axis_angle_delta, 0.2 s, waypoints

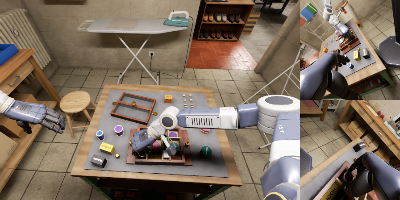R 371 5 67, 0 0 -100, -15 99 0, 18, tips 14 24 125, 15 69 125, 7 45 63, -10 43 56, -22 42 50. L 430 364 211, 0 0 -100, 3 100 0, 96, tips 15 12 123, 21 -106 124, 4 -106 125, -13 -107 122, -28 -104 102. Base. Camera 113 -6 697, 67 -6 -74, -9 -100 0

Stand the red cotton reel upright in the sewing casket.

right position: 0.0 0.0 0.0; gripper: 2.2; thumb: 0.0 -0.4 0.0; index: 0.0 0.3 0.0; middle: 0.0 0.0 0.2; ring: 0.0 0.0 0.1; little: 0.0 0.0 0.0
left position: 0.0 0.0 0.0
